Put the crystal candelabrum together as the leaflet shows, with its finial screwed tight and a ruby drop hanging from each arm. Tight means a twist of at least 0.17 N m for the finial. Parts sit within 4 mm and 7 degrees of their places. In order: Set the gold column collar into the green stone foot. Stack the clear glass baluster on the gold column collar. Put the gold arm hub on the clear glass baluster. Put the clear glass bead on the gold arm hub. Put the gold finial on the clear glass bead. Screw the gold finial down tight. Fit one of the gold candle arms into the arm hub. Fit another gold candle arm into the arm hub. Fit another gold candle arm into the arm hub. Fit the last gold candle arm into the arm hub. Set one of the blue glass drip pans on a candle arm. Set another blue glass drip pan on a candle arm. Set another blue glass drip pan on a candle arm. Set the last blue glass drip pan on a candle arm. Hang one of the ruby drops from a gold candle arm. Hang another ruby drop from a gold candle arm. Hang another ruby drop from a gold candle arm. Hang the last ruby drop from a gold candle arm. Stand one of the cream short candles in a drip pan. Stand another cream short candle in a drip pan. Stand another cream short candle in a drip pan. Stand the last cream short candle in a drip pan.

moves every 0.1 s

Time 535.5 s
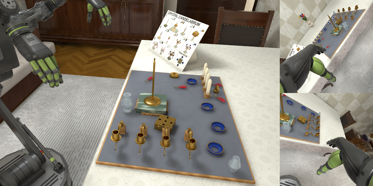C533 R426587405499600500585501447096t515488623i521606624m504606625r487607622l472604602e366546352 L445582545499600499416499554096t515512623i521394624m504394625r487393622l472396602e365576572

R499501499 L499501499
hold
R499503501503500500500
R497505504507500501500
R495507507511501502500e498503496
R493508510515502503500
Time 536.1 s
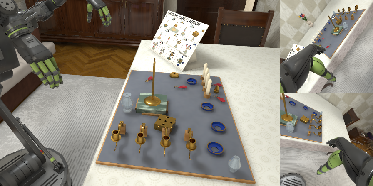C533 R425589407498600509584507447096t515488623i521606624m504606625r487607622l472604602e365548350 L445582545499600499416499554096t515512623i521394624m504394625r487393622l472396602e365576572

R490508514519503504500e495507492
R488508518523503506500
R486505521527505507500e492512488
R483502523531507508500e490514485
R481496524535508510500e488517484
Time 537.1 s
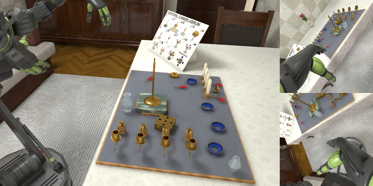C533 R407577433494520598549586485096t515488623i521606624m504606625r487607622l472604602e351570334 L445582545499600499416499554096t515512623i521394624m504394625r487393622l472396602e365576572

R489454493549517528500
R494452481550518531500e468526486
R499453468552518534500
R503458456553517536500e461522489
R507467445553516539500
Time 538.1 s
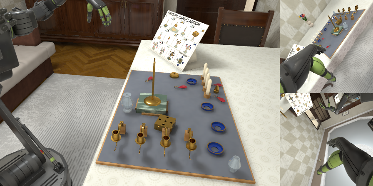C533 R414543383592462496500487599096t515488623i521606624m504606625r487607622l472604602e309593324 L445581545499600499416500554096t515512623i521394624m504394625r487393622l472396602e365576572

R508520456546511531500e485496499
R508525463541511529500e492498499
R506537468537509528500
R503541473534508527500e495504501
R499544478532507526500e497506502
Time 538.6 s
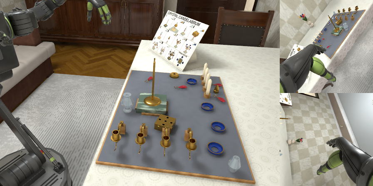C533 R417557362592529473539432562096t515488623i521606624m504606625r487607622l472604602e303592324 L445580545499600499416500554096t515512623i521394624m504394625r487393622l472396602e366576572

R495546486530506527500e497505502
R490540492528505527500e498499500
R486546499526503527500e496502501
R482544503523502526500e496503501
R478539507521501525500e497501501
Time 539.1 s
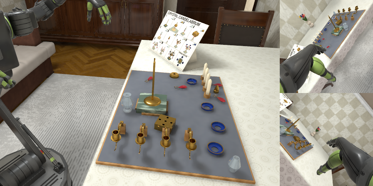C533 R410580360563578495576440523096t515488623i521606624m504606625r487607622l472604602e301594325 L445580545499600499416500554096t515512623i521394624m504394625r487393622l472396602e366575572

R476536510520500525500e497501500
R475532512518499524500e498501501
R474528512515499522500e498501501
R474524513513498520500
R474521513512497518500e498501500
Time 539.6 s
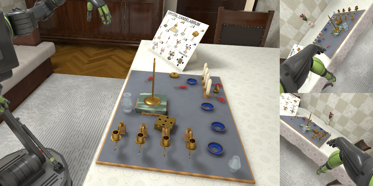C533 R395594368526594523595472510096t515488623i521606624m504606625r487607622l472604602e299594325 L445580545499600499416500554096t515512623i521394624m504394625r487393622l472396602e366576572

R476517511511497516500
R479515510509497515500e500502501
R481512508507497513500
R484512507506497510500e500501500
R487511505504498508500
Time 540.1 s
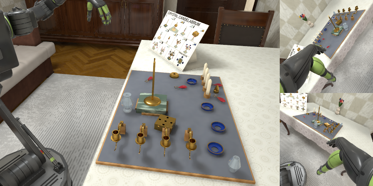C533 R383598375500592539599495512096t515488623i521606624m504606625r487607622l472604602e298594326 L445580545499600499416500554096t515512623i521394624m504394625r487393622l472396602e366576572

R491508503503498506500
R495507501502499503500
hold
R499508499
hold
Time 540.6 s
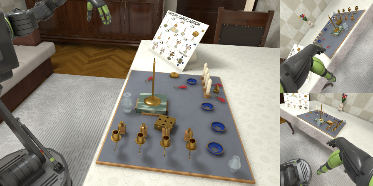C533 R380598376495591542599500514096t515488623i521606624m504606625r487607622l472604602e297594326 L445580545499600499416500554096t515512623i521394624m504394625r487393622l472396602e366576572

hold
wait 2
R501509499
R501510499
R500512498
R500512498
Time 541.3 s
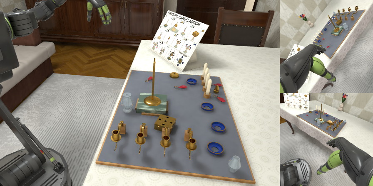C533 R380599376495591541599500514096t515488623i521606624m504606625r487607622l472604602e297594326 L445580545499600499416500554096t515512623i521394624m504394625r487393622l472396602e366576572

R500512498
hold
hold
hold
B501501501
B506504506
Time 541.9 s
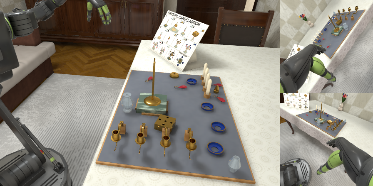C533 R380600376495591541599500514096t515488623i521606624m504606625r487607622l472604602e297595326 L445580546499600499416500554096t515512623i521394624m504394625r487393622l472396602e366576572

B515510514
B525516522
R506502499500500501500 B533522530
R505502500 B541528537
B546532542
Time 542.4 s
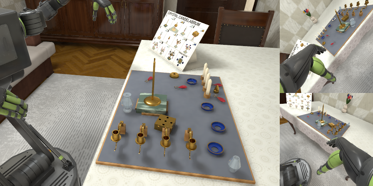C533 R404602381491591541597500523096t515488623i521606624m504606625r487607622l472604602e325595324 L453581556499600499411499546096t515512623i521394624m504394625r487393622l472396602e372576576

B551535546
B553537550
B554539551
B554538550
B552537548
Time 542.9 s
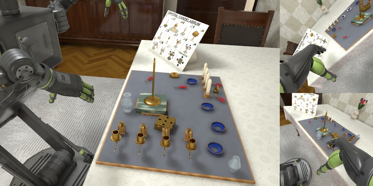C533 R450600399483591538592500540096t515488623i521606624m504606625r487607622l472604602e384595328 L467580580499600499404500529096t515512623i521394624m504394625r487393622l472396602e383576584

B548534545
B543530540
B537525534
B529519527
R497500498 B520513519
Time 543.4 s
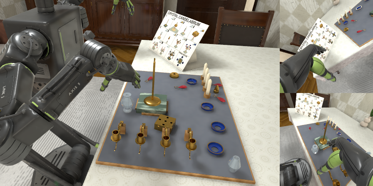C533 R484602418478591536585500553096t515488623i521606624m504606625r487607622l472604602e427595339 L475582600499600498401499516096t515512623i521394624m504394625r487393622l472396602e390576592

B511507510
hold
hold
hold
hold
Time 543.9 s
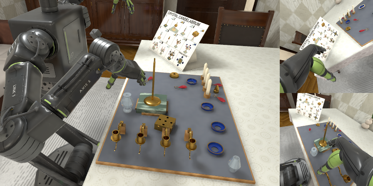C533 R487601420477591535584500554096t515488623i521606624m504606625r487607622l472604602e432595340 L474581602500600499401500514096t515512623i521394624m504394625r487393622l472396602e391576593

hold
hold
hold
hold
hold
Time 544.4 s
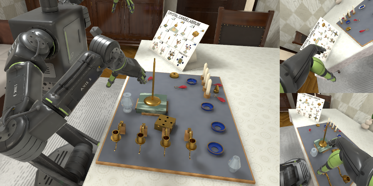C533 R487600421477591535584500554096t515488623i521606624m504606625r487607622l472604602e433595340 L475580602499600499401500514096t515512623i521394624m504394625r487393622l472396602e392576593

R500502499 L501501499m500501500
L501501499i498500500m500515500r500508501l500501501
R501505499 Li496500500m500547485r500538496l502520507
Li495500500m501554465r502562471l505552498
Lm502539454r503551450l507561471
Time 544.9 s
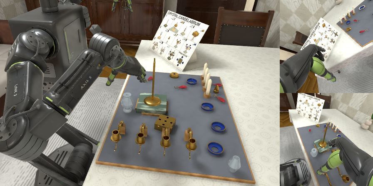C533 R487598421477591535584500554096t515488623i521606624m504606625r487607622l472604602e434594340 L475578602499600499401499514076t515512623i517395624m505448599r488449603l475438606e392575594

Li498500500m502516466r503523453l505538452
Ll502511465
Lr500500492l500499484
Lm500500499
L502508498r500500499
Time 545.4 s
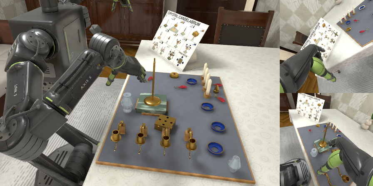C533 R487598421477591535584500554096t515488623i521606624m504606625r487607622l472604602e434594340 L475578602499600499401500514072t515512623i515394624m506457574r490460567l479461561e392575594

L505510495499500500500l500500499
L511514489498499500500t500499500i500501500
L517518482497499500500
L522520476497499500500t500495501i500504501
L526522473496498501500t500499500i500501500
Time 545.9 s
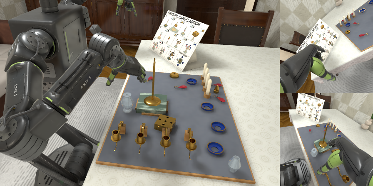C533 R487598421477591535584500554096t515488623i521606624m504606625r487607622l472604602e434594340 L483583593499600494401500512067t515509624i515397624m506457574r490460566l478461560e394575595

L528524472495498501500t500499500i500501500
L529525471495498500500t500501500i500499500
L529525470495498499500t500499501i500500501
L529525471496498500500e520499507
L529525473496498500500t500498501i500503501
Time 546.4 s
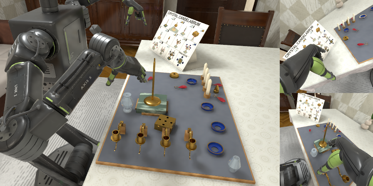C533 R487598421477591535584500554096t515488623i521606624m504606625r487607622l472604602e434594341 L498593578498599485400500508066t515509624i515399625m506457574r490460566l478461560e403573598

L529525473495498500500
L528524473495498500500t500497501i500502501
L528525473495499500500t500490502i500508502m500500498r500500498l501500498
L528526472495498499500t500497501i500502501m500500499r500500499l501500499
L529526471495498499500t500488502i500511502m500500498r500500498l500500498
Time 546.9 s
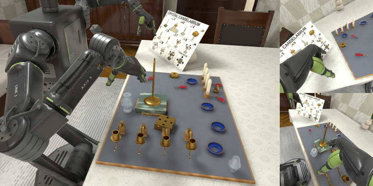C533 R487598421477591535584500554096t515488623i521606624m504606625r487607622l472604602e434594341 L514603563499597476400500505056t515502626i515405627m506457573r490460565l479461559e418571601

L528525470496498500500t500501500i500498500m500500501r500500501l500500501
L528525471496498500500t500488501i500509501m500500499r500500499l500500499
L527525472495498500500t500507498i500492498m500500501r500500501l500500501
L527526472495498500500t500492501i500506501m500500499r500500499l500500499
L528526472495498499500t500508498i500488497m500500501r500500501l500500501
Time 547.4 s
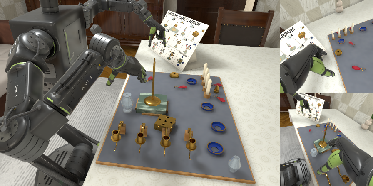C533 R487598421477591535584500554096t515488623i521606624m504606625r487607622l472604602e434594341 L529613547499594467400499502045t515496627i516414628m506457573r490460565l479461558e437572601

L528525472495498499500t500505498i500490497m500500501
L528525473496498500500t500506498
L527525473496498500500e535504491
L525525473495498500500t500500499
L522522475496498499500t500499500
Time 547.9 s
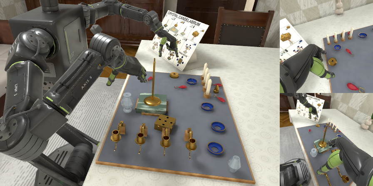C533 R488598421477591535584500554096t515488623i521606624m504606625r487607622l472604602e433594340 L544623532499591459400499499054t515501624i516407627m506457574r490460566l478461559e456574597

L516519481497498499500t500494501i500499500
L511514487t501479501i500514501m500500497r500499498l501499498
L506510493499499500500t500501500i500496498m500500501r500500501l501500500
Li499493498m500500501l500500501
L499500500t499508499i499492498
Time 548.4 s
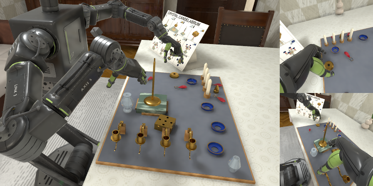C533 R488600420477591535584500554096t515488623i521606624m504606625r487607622l472604602e433594340 L548627527500590457400499497052t515498625i515405626m506457574r490460566l479461559e463577593

Lt500487500i500512502m500500498r500500498l500500499
Lt500502499i500501499m500499500r499500500l501500500
Lt500496500i500505500m500500499r500500499l500500499
Lt500509499i500493498m500500501r500500501l500500501
hold
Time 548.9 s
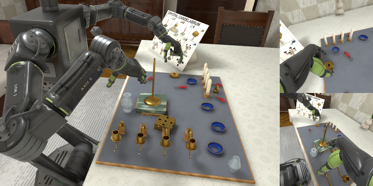C533 R487600420477591535584500554096t515488623i521606624m504606625r487607622l472604602e433594340 L548627527500590457400499497049t515496625i515408626m506456574r490460566l479461559e463577593

L499503500
Li500499500
Lt500501500
hold
hold
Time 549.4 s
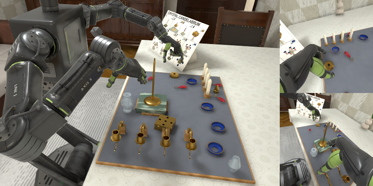C533 R488600421477591535584500554096t515488623i521606624m504606625r487607622l472604602e433594340 L548627527500590457400499497054t515500624i515406626m506456574r490460566l479461560e463577593

L499502499
L500505500t500498500
L502510500499500500500t500494501i500505501m500500499r500500499l500500499
L503515501t500498500i500502500m500500501r499500500l501500500
L503526501499500500500t500493500i500506500m500500499r500500499l500500499
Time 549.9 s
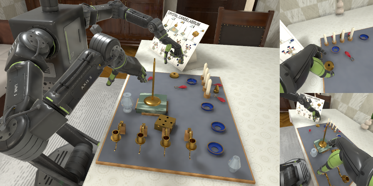C533 R488598420477591535584500554096t515488623i521606624m504606625r487607622l472604602e433594340 L549630527500590456400499497049t515497625i515409626m506456574r490460566l479461559e463578593

L503527501498500499500t500500499i500501499m500500501r500500501l500500501e504502498
L503528501t500492500i500506500m500500499r500500499l500500499
L503527501499500500500t500503500i500498500m500500501r500500501l501500500
L501524501
L501521501l500500501
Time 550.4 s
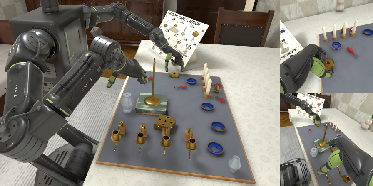C533 R488600421477591535584500554096t515488623i521606624m504606625r487607622l472604602e433595340 L551643528500589454400499498048t515496624i515410626m506456574r490460566l479461559e466581591

L500519500
L500517499
L499512499
L499507500
hold
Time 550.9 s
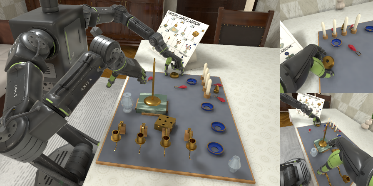C533 R487600420477591535584500554096t515488623i521606624m504606625r487607622l472604602e433595340 L551649528501589454400499497049t516497624i515410626m506456575r490460567l479461560e467583590

L499504500500500500500
hold
hold
hold
hold
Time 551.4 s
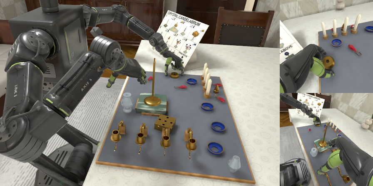C533 R487600420477591535584500554096t515488623i521606624m504606625r487607622l472604602e433595340 L551649528500589454400499497049t516497624i515409626m506456575r490460567l479461560e467583590

hold
L500508500t500495500i500504500
L499509500
Lt500496500i500504500
Lt499494500i500504500m500500499r500500499l500500499
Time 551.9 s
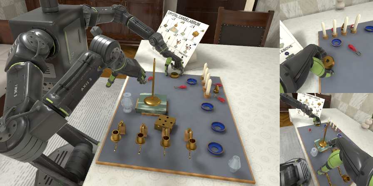C533 R487599420477591535584500554096t515488623i521606624m504606625r487607622l472604602e433595340 L551649528500589454400499497043t516493624i515413626m506456575r490460567l479461560e467583590

Lt499484499i500515499m500500497r500500497l500500497
Lt501475497i502524497l501500497
Lt500505500i500496500m500500501r500500501l500500501
Lt500510500i500491500l500500502
L498507499t498511500i499490500
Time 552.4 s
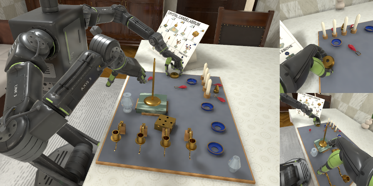C533 R487598420477591535584500554096t515488623i521606624m504606625r487607622l472604602e433594340 L551648528501589454400499497039t516490624i515416625m506456574r490460566l479461559e467583590

L500510499t498506500i499494500
L499512500t500501500i499500500
L498512500t500499500i500501500
Lt499498500i500502500
hold
Lt499498501i500503500
Lt499497501
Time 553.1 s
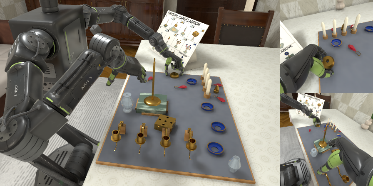C533 R487598420477591535584500554096t515488623i521606624m504606625r487607622l472604602e434594341 L551649528501588453400500497043t515493624i515414625m506456574r490460566l479461559e467583590

Lt500494500i500506500
Lt500496500i500505500
Li500505500
Lt499496500i500505500
Li500505500
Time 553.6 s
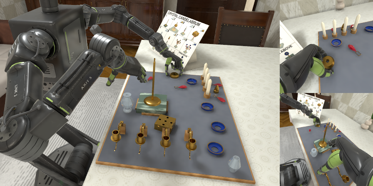C533 R487598420477591535584500554096t515488623i521606624m504606625r487607622l472604602e434594340 L551649528501588453400500497039t516491624i515419625m506456574r490460566l479461559e467583590

Lt499495500i500505500
Li500505500
L499511500t499495500i499500500
L499509500
L499505501t499495500i500506500
L499499501t500486499i502516498m500500497r500500497l500500498
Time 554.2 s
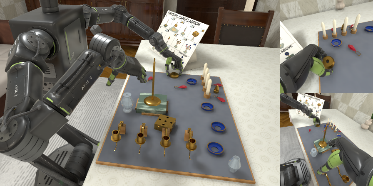C533 R488598420477591535584500554096t515488623i521606624m504606625r487607622l472604602e434594340 L551648528501589454400499497031t515486624i515423625m506456574r490460566l479461559e467583590

L499493500t501478496i503525495
L499490499t501480496i502519495m500500497r500500497l501500497
L498490500t500485497i501513497m500500497r500500497
L499488500t499494499i500506499m500500497r500500497l501499498
L501492500t500498500i500503501m500500497l500500498
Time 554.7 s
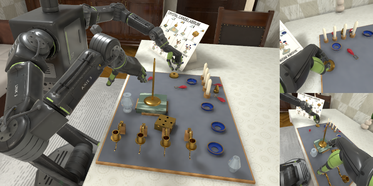C533 R488598420478591535584500554096t515488623i521606624m504606625r487607622l472604602e434594340 L552640528501589454400500497000t516465621i517445622m506456568r490460561l479460555e466581591

L500500499t499505503i498493504m500500505r500500505l500500504
L499499499t499504503i498494504
Lt499501502i499498502m500500505l500500504
Lt499496501i500504501
Lt500495500i501505500
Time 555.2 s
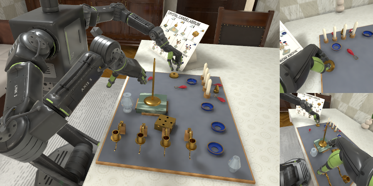C533 R488600421477591535584500554096t515488623i521606624m504606625r487607622l472604602e433595340 L552640528501589454400499497002t515466624i516442626m506457574r490460566l479461560e466581591

Lt500495500i501506500
Lt500495500i501507499
Lt500496500
L499499499t500496500
L499497499t500496499
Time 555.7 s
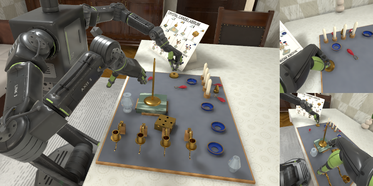C533 R488600421477591535584500554096t515488623i521606624m504606625r487607622l472604602e433595340 L552640528501589454400499497000t515461625i517448625m506457574r490460566l479461560e466581591

L499496500t501488496i502512496m500500498r500499498l500500498
L499498500t502479491i504521490m500500497r500500497l500500497
Lt503475489i505526487m500500497r500500497
Lm500500497r500500497l501500497
Lt504476489m500500497r500500497
Lt504478490i504522489
Lt503491496i502508496m500500501r500500501l500500501
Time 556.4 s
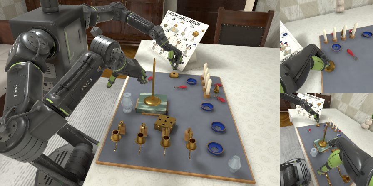C533 R488600420477591535584500554096t515488623i521606624m504606625r487607622l472604602e433595340 L552639528501589454400499497000t514458624i517450625m506457569r490460561l480461555e466580592

Lt502510500i499488500m500500504r500500502l500500503
Lt501519500i498479500m500500505l500500504
Lt500518501m500500504r500500502l500500503
Lr500500502
Li499496500r500500502
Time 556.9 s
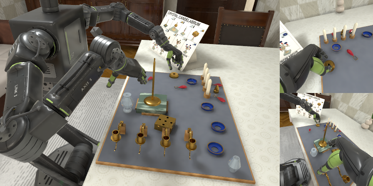C533 R488600421477591535584500554096t515488623i521606624m504606625r487607622l472604602e433595340 L552639528501589454400499497018t515477624i516430625m506457574r490460564l479461559e466580592

Lt500502500
hold
hold
Lt500509500i500491500
L499502500t500517500i500484500
L499504500i500486500
